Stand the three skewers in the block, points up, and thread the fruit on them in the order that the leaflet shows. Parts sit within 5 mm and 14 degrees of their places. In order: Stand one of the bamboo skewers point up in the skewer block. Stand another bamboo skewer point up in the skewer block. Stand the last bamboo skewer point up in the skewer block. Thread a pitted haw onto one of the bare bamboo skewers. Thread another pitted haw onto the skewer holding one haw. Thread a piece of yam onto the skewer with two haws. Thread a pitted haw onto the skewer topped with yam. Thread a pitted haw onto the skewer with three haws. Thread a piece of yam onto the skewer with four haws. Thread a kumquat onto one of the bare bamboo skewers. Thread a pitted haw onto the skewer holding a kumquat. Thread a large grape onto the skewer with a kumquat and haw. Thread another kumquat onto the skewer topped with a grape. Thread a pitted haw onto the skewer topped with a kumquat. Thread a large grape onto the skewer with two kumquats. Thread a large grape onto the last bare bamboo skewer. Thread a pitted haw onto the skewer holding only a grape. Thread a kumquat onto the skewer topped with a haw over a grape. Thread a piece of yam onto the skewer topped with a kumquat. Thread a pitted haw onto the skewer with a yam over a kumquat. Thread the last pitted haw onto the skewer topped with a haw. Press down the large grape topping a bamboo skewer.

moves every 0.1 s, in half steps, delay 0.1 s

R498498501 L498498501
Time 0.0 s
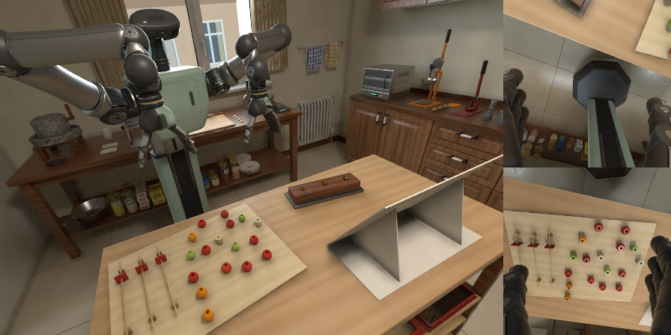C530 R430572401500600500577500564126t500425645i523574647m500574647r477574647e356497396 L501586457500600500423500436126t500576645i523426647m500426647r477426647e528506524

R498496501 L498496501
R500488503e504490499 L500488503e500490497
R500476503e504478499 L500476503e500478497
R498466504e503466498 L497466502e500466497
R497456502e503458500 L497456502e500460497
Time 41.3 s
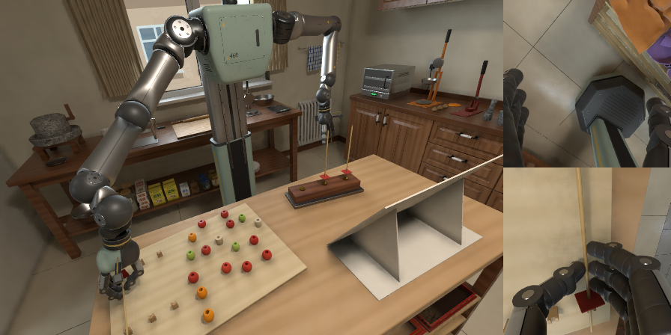C530 R403633344479597486417475450001t500489645i523508646m500508646r477508647e400549427 L594638552510599487454493411126t500576645i523426647m500426647r477426647e605502602

R562442546495492486500
R573448553489486476500e465526547
R571456557487480467500
R563464553487476462500e446516564
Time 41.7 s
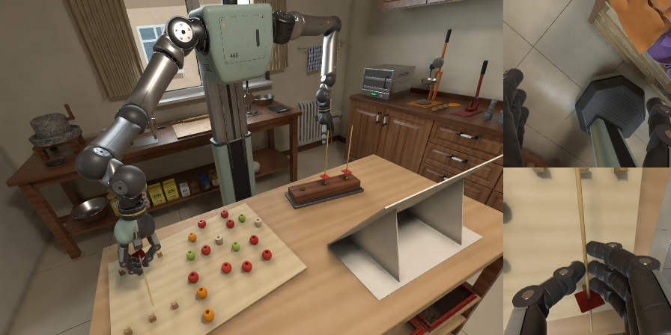C530 R417623353495597478419483444001t500489645i523508646m500508647r477508647e392555437 L594638552510599487454493411126t500576645i523426647m500426647r477426647e605502602

R560472550486474458500e437502566
R562474546485472456500e437494566
R565476546484472459500e457506565
R568478546484474459500e476522568
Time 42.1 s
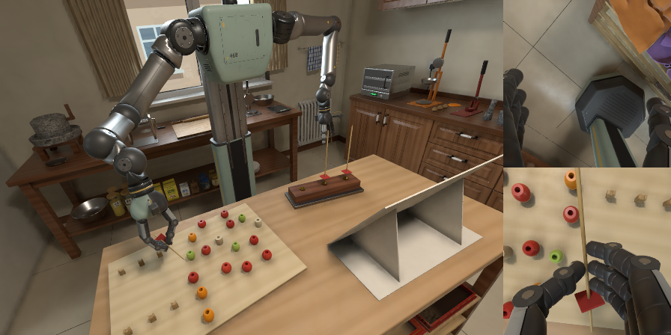C530 R433617364533589469431500428001t500489645i523508646m500508647r477508647e380555452 L594638552510599487454493411126t500576645i523426647m500426647r477426647e605502602

R572478548483474458500e493532570
R572478548483474458500
R574480552483474458500
R577480555483472458500
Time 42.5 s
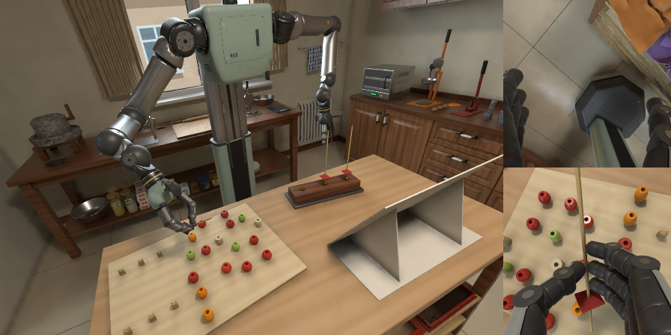C530 R450612375563571469448509415001t500489645i523508646m500508647r477508647e380562466 L594638552510599487454493411126t500576645i523426647m500426647r477426647e605503602

R582480556483472458500
R588482559484474459500
R588484559485476461500
R589484561484476462500
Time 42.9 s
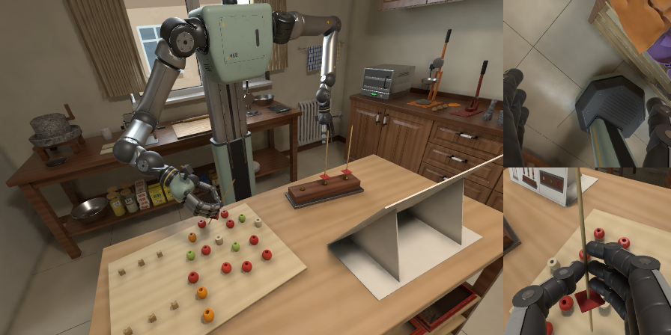C530 R469608388586545476469511406001t500489645i523508646m500508647r477508647e386569475 L594638552510599487454493411126t500576645i523426647m500426647r477426647e605503602

R593486563485476464500
R592490561487478467500i500499500m500498499
R588490559488482471500
R588490559489484473500
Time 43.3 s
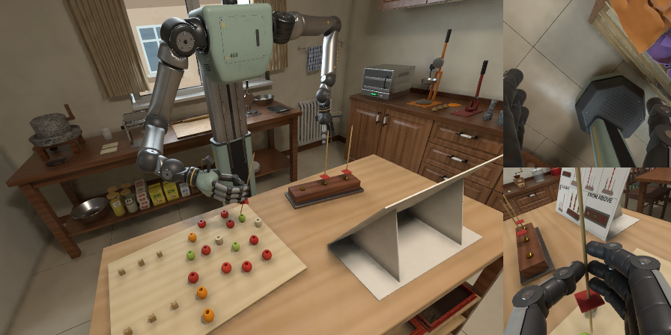C530 R487605399596524486484507402001t500489645i523508647m500508647r477508647e395575479 L594638552510599487454493411126t500576645i523426647m500426647r477426647e605503602

R590490562491484474500
R590492562490486477500
R590494565493488480500
R590494565494490485500
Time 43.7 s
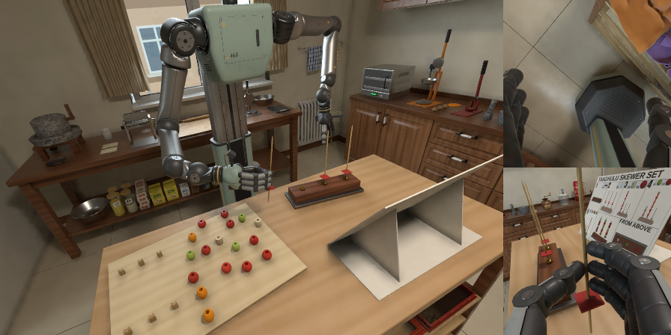C530 R507603413600507495495502400001t500489645i523509647m500508647r477508647e405580482 L594638552510599487454493411126t500576645i523426647m500426647r477426647e605503602

R588494563494492489500
R586496563497494492500
R578496559
R568496554
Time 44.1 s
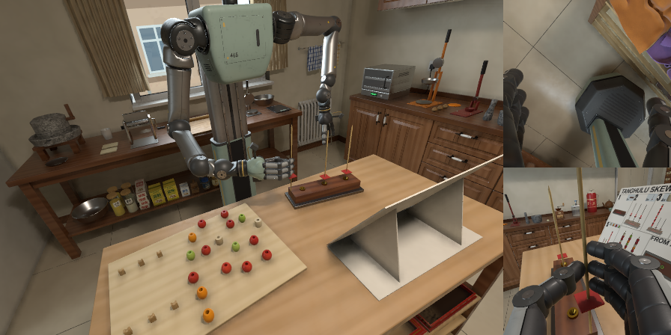C530 R529602428600500500500500400001t500489645i523509647m500508647r477508647e415583488 L595638552510599487454493411126t500576645i523426647m500426647r477426647e605503602

R546496538
R527496522
R510498510
hold
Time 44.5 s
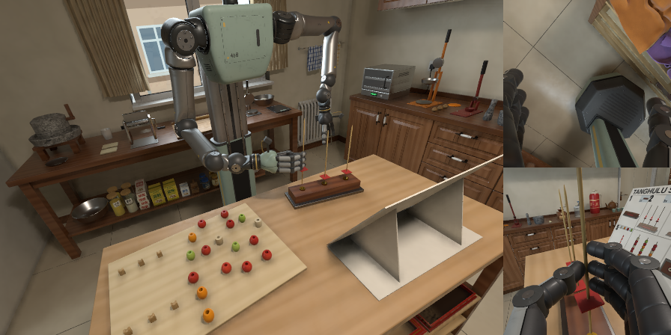C530 R534602433600501499499500400001t500489645i523509647m500508647r477508647e419584491 L595638552510599487454493411126t500576645i523426647m500426647r477426647e605503602

hold
hold
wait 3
R494498499
hold
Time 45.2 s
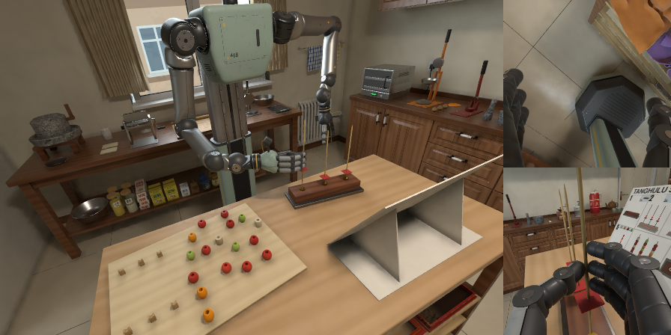C530 R534602432600501500500500400001t500489645i523509647m500508647r477508647e419583491 L595638552510599487454493411126t500576645i523426647m500426647r477426647e605503602

hold
hold
R498508501499500498500e508502501
R500516503496500498500
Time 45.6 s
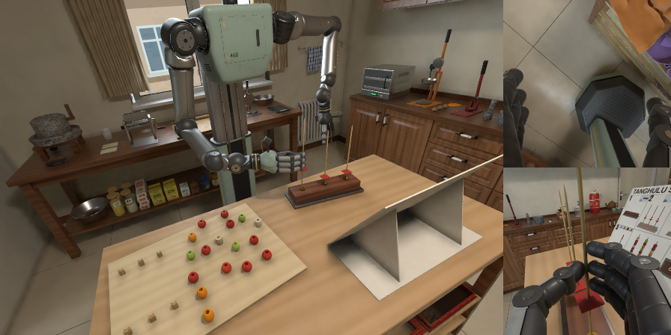C530 R534602432600501500500500400001t500489645i523509647m500508647r477508647e419584491 L594638552510599487454493411126t500576645i523426647m500426647r477426647e605503602

R500520503496500498500
R498524501t500504498r500499500
R497526500
R497528500
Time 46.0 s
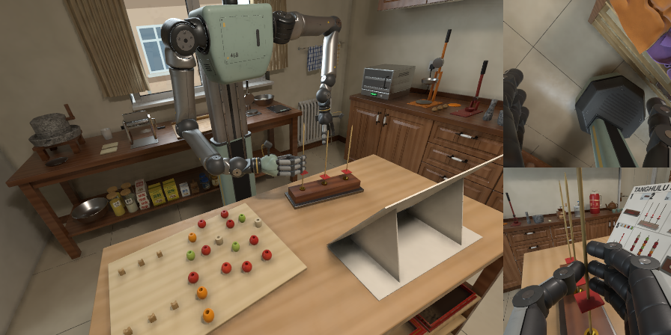C530 R534607433600500500500498400001t500490645i523509647m500508647r477508647e420584490 L595638552510599487454493411126t500576645i523426647m500426647r477426647e605503602

R498534501
R498538501
R497530502
R496518501
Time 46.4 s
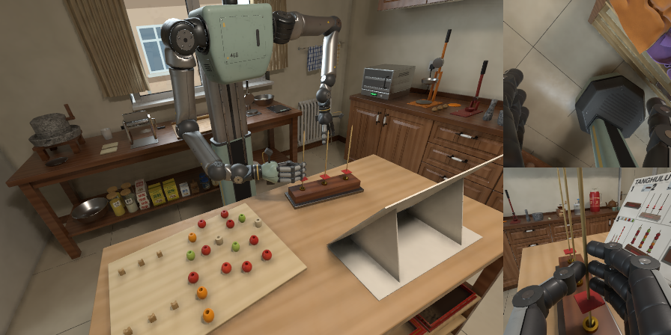C530 R534615433600500500500498400000t500490644i523509647m500508647r477508647e421584488 L594638552510599487454493411126t500576645i523426647m500426647r477426647e605503602

R498508501
R498502501
hold
hold
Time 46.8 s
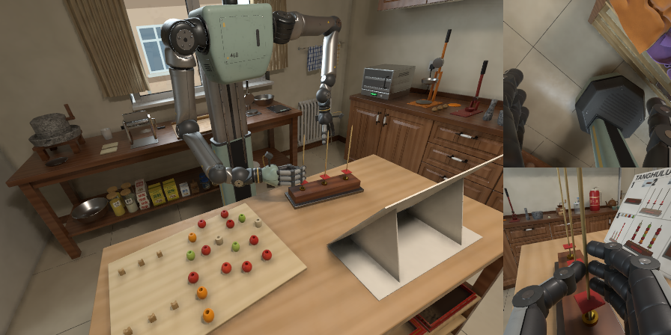C530 R534616433600500500500498400000t500490644i523509647m500508647r477508647e421584487 L594638552510599487454493411126t500576645i523426647m500426647r477426647e605503602

Rt500499500i500503501m500501500r500503501
Rt500486505i500519505m500517505r500524506
Rt500462508i500558502m500534507r500562501
Rt500446503i500579489m500557500r500579488
Rt500452499i500573477m500543498r500570477
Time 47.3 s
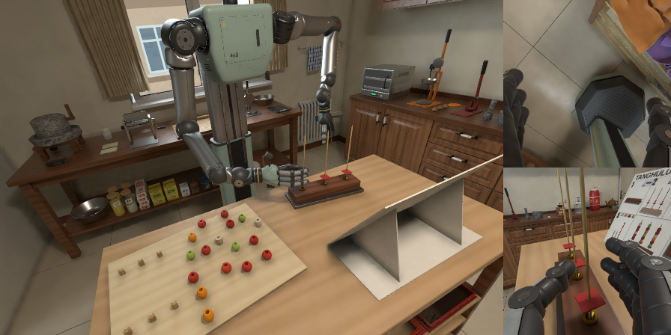C530 R534616433600500500500498400060t500462652i523558652m500540654r477560651e421584487 L594638552510599487454493411126t500576645i523426647m500426647r477426647e605503602

Rt500465494m500534493r500542478
Rt500479494i500519487m500517495
Ri500508494r500507494
Rt500493497
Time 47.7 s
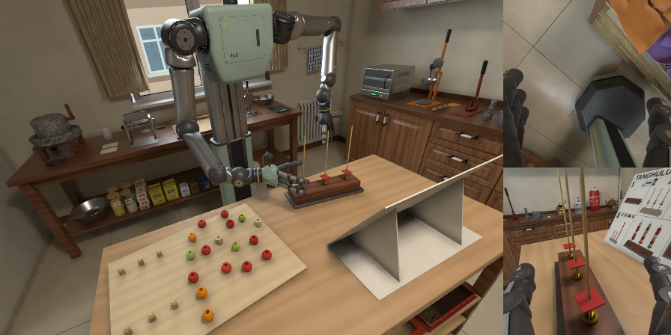C530 R534616433600500500500498400126t500427646i523602629m500573647r477602630e421584487 L594638552510599487454493411126t500576645i523426647m500426647r477426647e605503602

R492498499t500500498m500498499
R479498496t500505499m500493500
R458500494t500509499m500490500
R436500491497500500500t500510500m500490500
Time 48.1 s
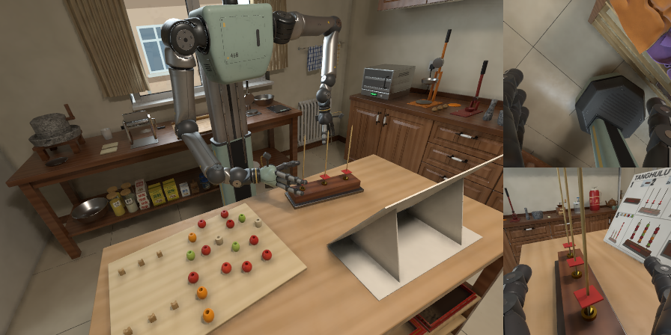C530 R530617432600500499499498400117t500431645i523602630m500566647r477602629e419584487 L595638552510599487454493411126t500576645i523426647m500426647r477426647e605503602

R429500489493496500500t500509500m500490500
R439500489484490505500t500508500m500490500
R450502487473486508500t500506500m500489500
R459502489464480509500t500506499m500489499
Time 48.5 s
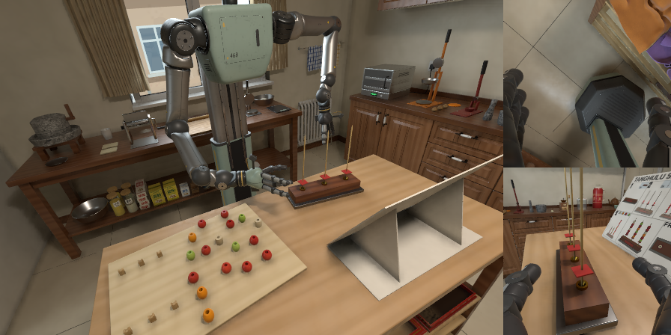C530 R516617429600505507508483402093t500442646i523602630m500552647r477602629e409581482 L594638552510599487454493411126t500576645i523426647m500426647r477426647e605503602

R463502491461478512500t500506499m500489499
R466500491461478512500t500507499m500489500
R466500491460478510500t500508500m500489501
R465500494458478511500t500509500m500488501
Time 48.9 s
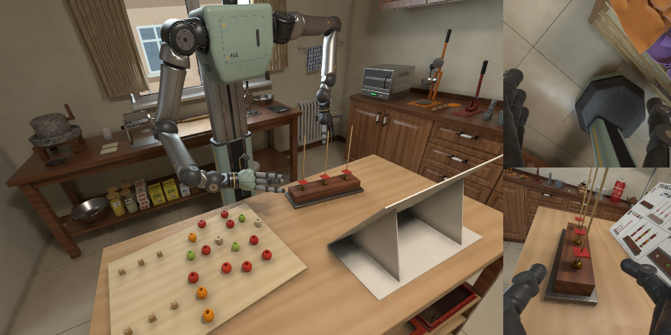C530 R510618428597516519524459412075t500448645i523602630m500541647r477602629e401576471 L595638552510599487454493411126t500576645i523426647m500426647r477426647e605503602

R467500493460478513500t500509500m500488500
R467500493460478513500t500509500m500495500
R467502493461478512500t500509500m500495500
R468500494461478512500t500509500m500497500
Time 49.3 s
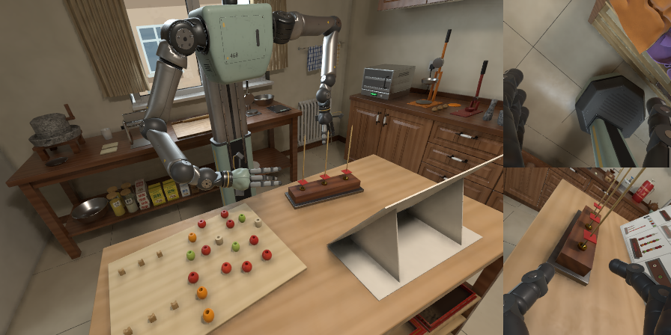C530 R503619426591532527541438433056t500457645i523602630m500531647r477602629e394571462 L594638552510599487454493411126t500576645i523426647m500426647r477426647e605503602

R467500493458478511500t500510500
R466502495458478511500t500503500
R466500495460478513500t500502500i500499501m500494499r500497502
R466500495460478513500t500501500i500501499m500499500r500501500
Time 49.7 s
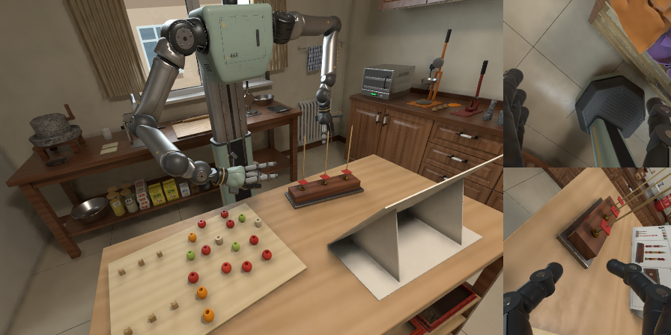C530 R495619425581550529558426467045t500464645i523602630m500527647r477601630e388565457 L594638552510599487454493411126t500576645i523426647m500426647r477426647e605503602

R466502495461478512500t500505500
R468502497460478513500m500502500
R468502497460478513500t500501500i500501499m500500499e478478494
R468504497458478511500t500503500m500501500e478478497
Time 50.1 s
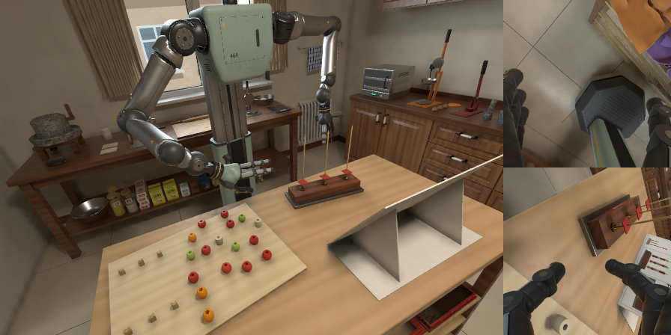C530 R489620424573564525567426496042t500467645i523601630m500528646r477603629e383559454 L594638552510599487454493411126t500576645i523426647m500426647r477426647e605502602

R468504497460478510500i500502498
R466504498460478513500
R468504497460478513500
R469504499460478513500
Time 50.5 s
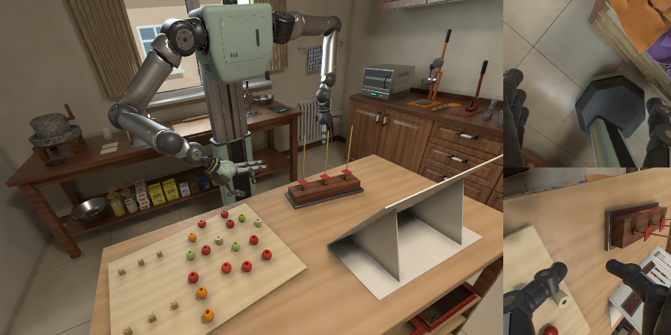C530 R481622422562578513571438533041t500469645i523601631m500528647r477603629e377553453 L594638552510599487454493411126t500576645i523426647m500426647r477426647e605502602

R468504497460478510500
R468506497460480510500
R469506499458480511500
R469504499460478513500
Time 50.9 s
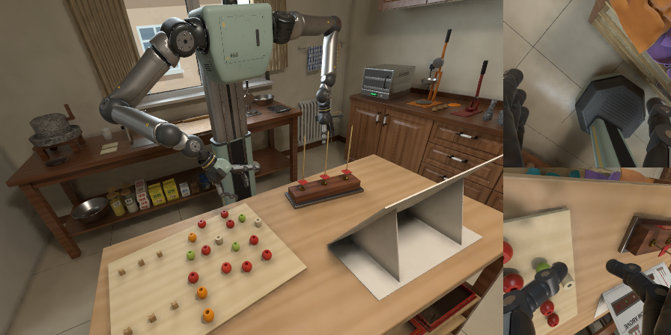C530 R475623421555584499569456558041t500469645i523601631m500528647r477603629e371547455 L594638552510599487454493411126t500576645i523426647m500426647r477426647e605502602

R468504497460478513500
R466508495458478511500
R465510497460480510500
R462508496463480511500
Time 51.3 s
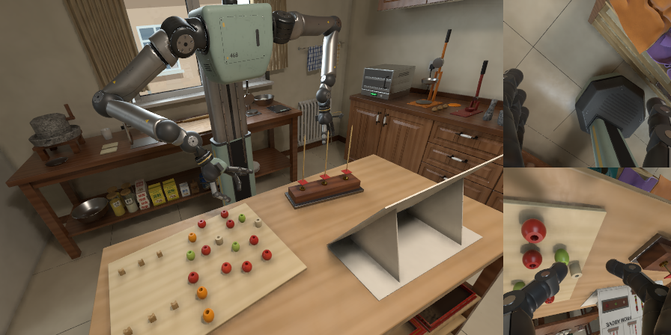C530 R468625420549586482560482578041t500469645i523601631m500528647r477603629e365542459 L594638552510599487454493411126t500576645i523426647m500426647r477426647e605503601

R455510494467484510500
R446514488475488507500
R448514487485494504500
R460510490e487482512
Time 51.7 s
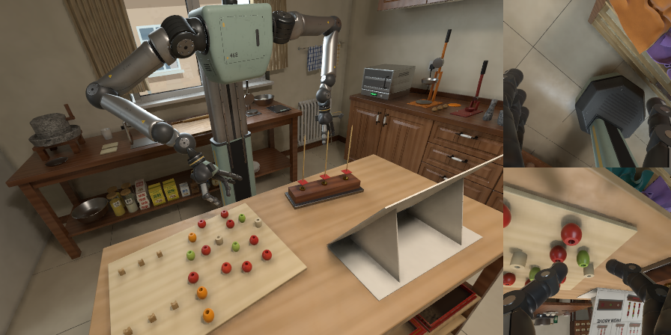C530 R458628417546584471553500585041t500469645i523601631m500528647r477603629e359535464 L594638552510599487454493411126t500576645i523426647m500426647r477426647e605503601

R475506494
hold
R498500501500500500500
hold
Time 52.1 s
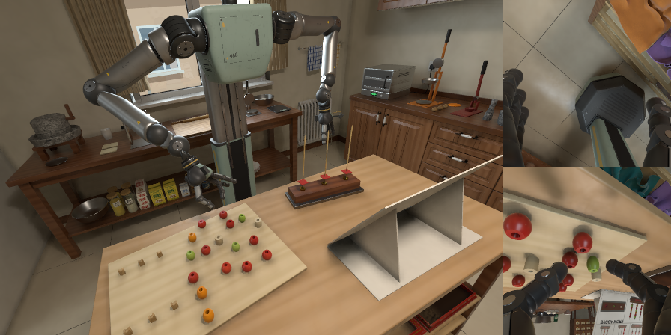C530 R455629416546584471553500585041t500469645i523601631m500528647r477603629e358533465 L594638552510599487454493411126t500576645i523426647m500426647r477426647e605503602

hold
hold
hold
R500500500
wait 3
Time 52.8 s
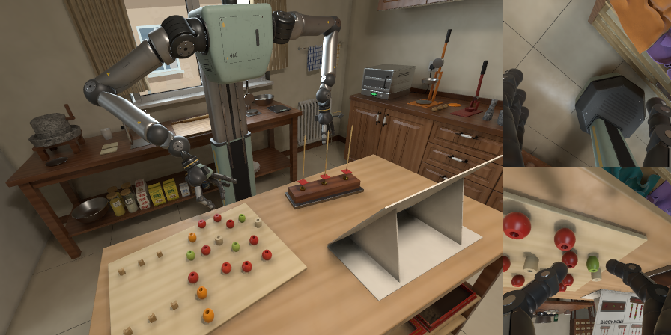C530 R455629416546584471553500585041t500469645i523601631m500528647r477603629e358534465 L594638552510599487454493411126t500576645i523426647m500426647r477426647e605503602

R493500498500496500500
R487500492500490500500
R482498486500480500500
R480498483500472500500
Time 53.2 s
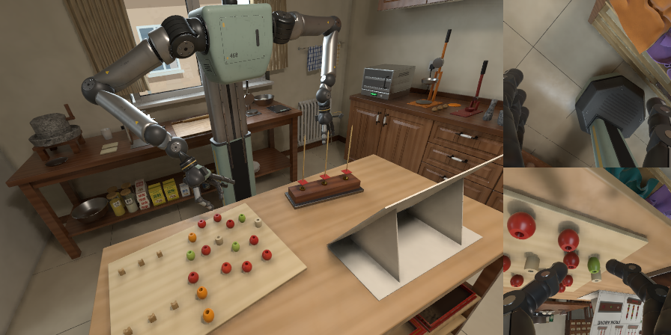C530 R453629415548584475546500589041t500469645i523601631m500528647r477603629e358531462 L594638552510599487454493411126t500576645i523426647m500426647r477426647e605503602

R477498480500470500500
R478500481500470500500
R484500485500476500500
R487498490500486500500
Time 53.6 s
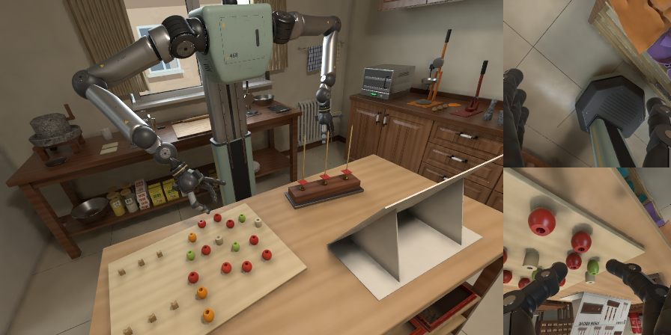C530 R449629411552584485526501596041t500469645i523601631m500528647r477603629e359525454 L594638552510599487454493411126t500576645i523426647m500426647r477426647e605503602

R492498496
R494498499500498500500
R498498501
hold
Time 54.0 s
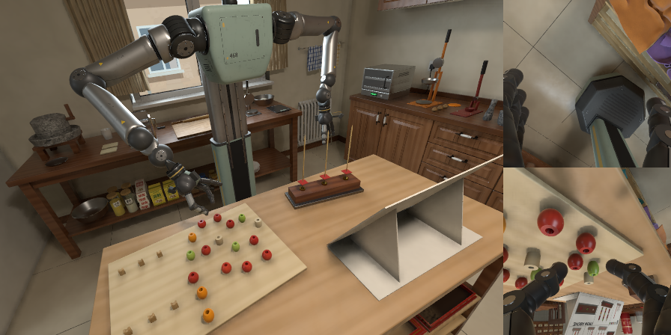C530 R448629410553584487524500597041t500469645i523601631m500528647r477603629e359524453 L594638552510599487454493411126t500576645i523426647m500426647r477426647e605503602

R501500502
R510508500
R518518497
R524536495
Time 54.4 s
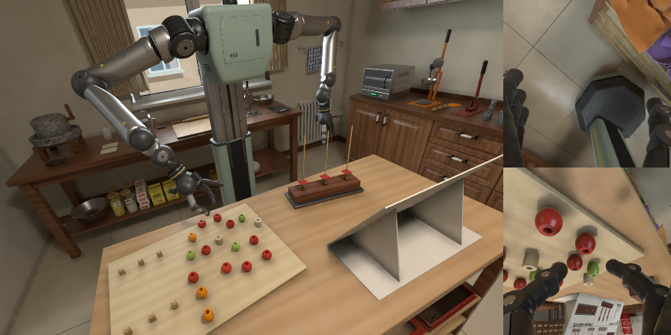C530 R450632409553584487524500597041t500469645i523601631m500528647r477603629e360528454 L594638552510599487454493411126t500576645i523426647m500426647r477426647e605503602

R522550496t500502500i500502498m500498500
R514548499t500506500m500495500
R504534502m500495500
R500516503t500506500i500502498m500495500
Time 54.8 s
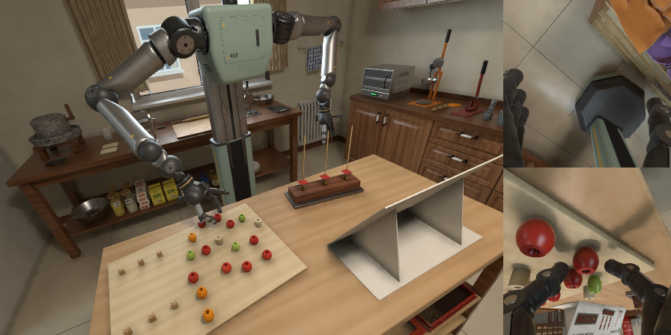C530 R453641409553584487524500597032t500474645i523601631m500524647r477603629e365539456 L594638552510599487454493411126t500576645i523426647m500426647r477426647e605503602

Rt500506500m500495500
Rt500501500m500499500
Rt500505498i500501499m500494498r500497503
Rt500505498i500498502m500493498r500494505
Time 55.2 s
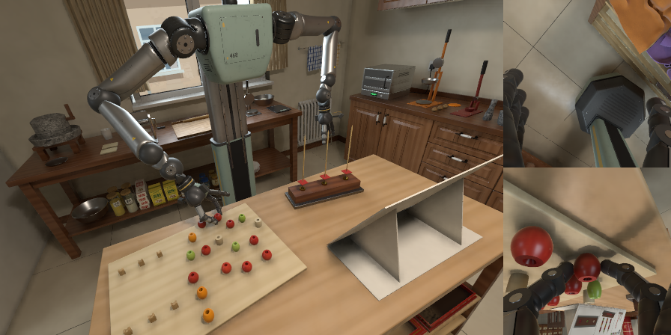C530 R453641409553584487524500597026t500477645i523600631m500521646r477603629e365539456 L594638552510599487454493411126t500576645i523426647m500426647r477426647e605503602

Ri500496503m500493498r500494505
Rt500504499i500496503r500494505
Ri500497503r500494505
R500488500i500495503r500494505
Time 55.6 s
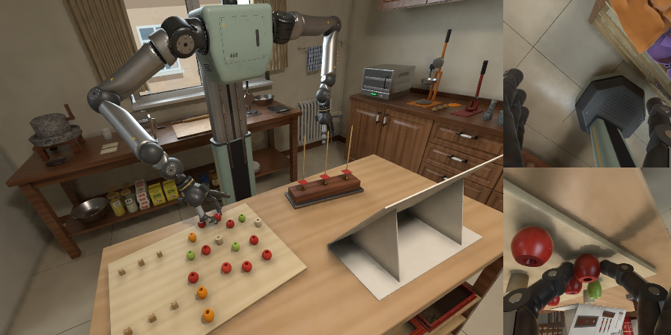C530 R453641409553584487524500597024t500478644i523596635m500520646r477595636e365539456 L594638552510599487454493411126t500576645i523426647m500426647r477426647e605503602

R503472498i500496503r500497502
R514446492i500499501
R525426486
R538414484500502500500
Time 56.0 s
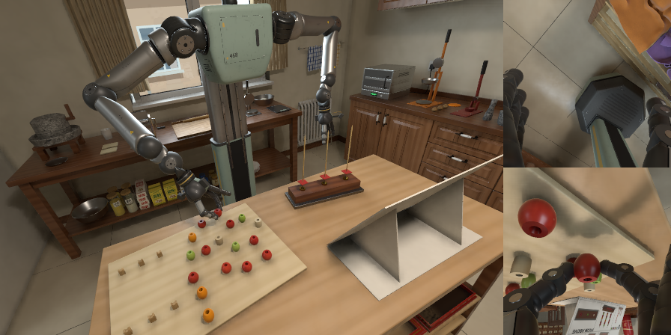C530 R456631407553584487524501597024t500478644i523592638m500520646r477589640e363534453 L594638552510599487454493411126t500576645i523426647m500426647r477426647e605503602

R551408484
R559410488500504500500
R566414490500506500500
R574416494502508499500
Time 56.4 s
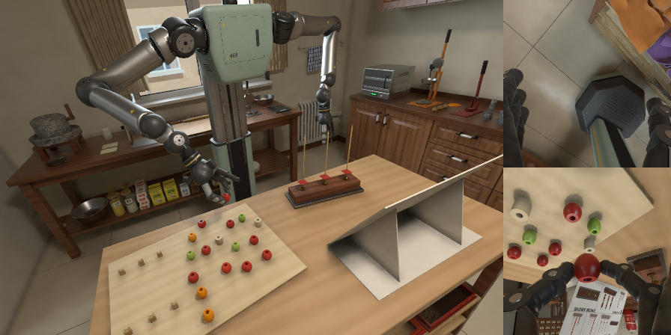C530 R469612404552584485527501596024t500478644i523594637m500520646r477589640e366531446 L594638552510599487454493411126t500576645i523426647m500426647r477426647e605503602

R577422499502508499500
R581426504500508500500
R583434510500506500500
R589436515500506500500
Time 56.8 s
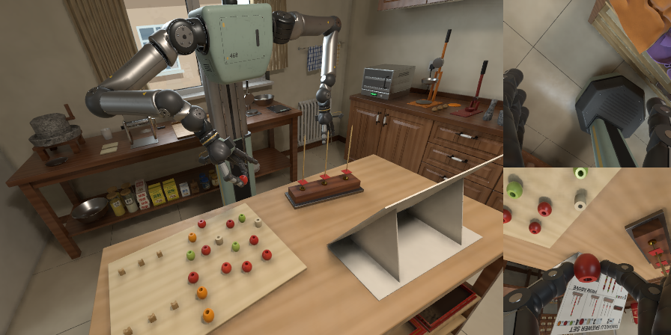C530 R489594405551584482533500594024t500478644i523594637m500520646r477589640e379541437 L594638552510599487454493411126t500576645i523426647m500426647r477426647e605503602

R590442517500508500500e600536439
R594446521500508500500e603508427
R595450526500506500500e606482422
R595454529500506500500e612468423
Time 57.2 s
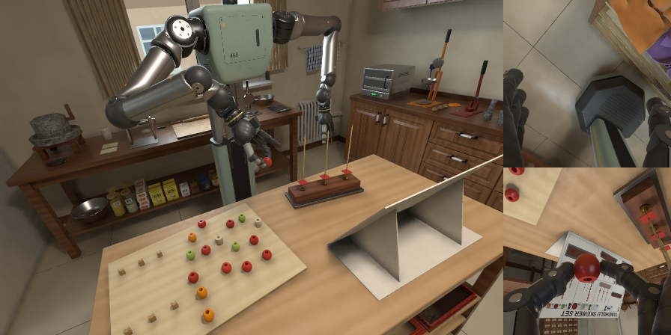C530 R507585409550584479538500593024t500478644i523594637m500520646r477588640e401543422 L594638552510599487454493411126t500576645i523426647m500426647r477426647e605502602

R593458533500508500500e616460432
R592462535500508500500e621452441
R592466535500508500500e621444451
R594470541502508499500e627436462
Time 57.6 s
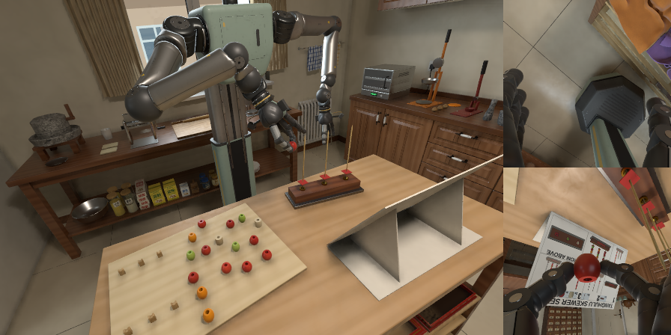C530 R528577416549584476543501590024t500478644i523594637m500520646r477588640e427533409 L594638552510599487454493411126t500576645i523426647m500426647r477426647e605502602

R593474543500508500500e625432473
R592478545500506500500e622426485
R592480548502506499500e616422497
R590484549502508499500e616418510
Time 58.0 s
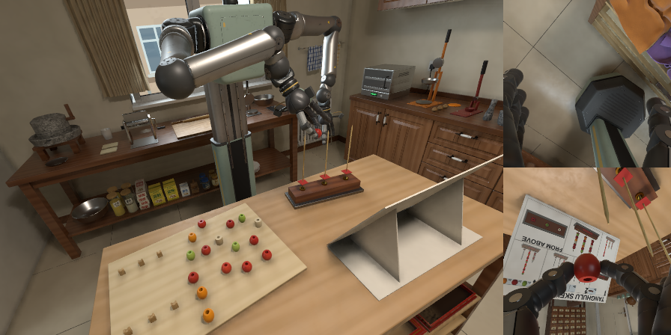C530 R552572427547584473549500587024t500478644i523594637m500520646r477588640e454517406 L595638552510599487454493411126t500576645i523426647m500426647r477426647e605502602

R591486554500508500500e621418524
R591488557500506500500e617418539
R586490558500504500500e607418549
R580490555e597424555
